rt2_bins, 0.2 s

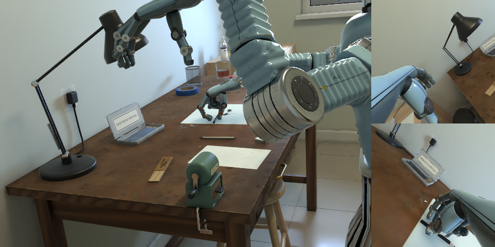R 635 -345 23, 0 0 -100, 99 16 0, 18, tips 17 72 126, 26 106 127, 6 107 127, -9 63 72, -20 61 63. L 485 351 357, 0 0 -100, -100 0 0, 108, tips 16 -23 126, 25 -155 127, 7 -155 127, -11 -156 122, -28 -156 103. Camera 84 1124 483, 40 -87 -29, -92 -39 -10

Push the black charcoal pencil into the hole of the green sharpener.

0 127 128 125 128 128 128 212 128 128 128 128 128 128 128 128 128 128 128 128 128 128 128 128 128 128 128 128 128 0 128 128 128 128 128 128 128 128 128 128 128 128 128 128 128
